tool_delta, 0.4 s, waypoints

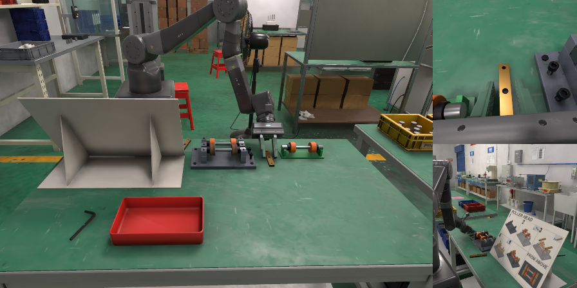R 197 486 857, 3 62 -79, -100 0 -4, 30. Base. Camera 504, 1 46 89, 100 -2 0

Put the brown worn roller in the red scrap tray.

R530503478 B500500500
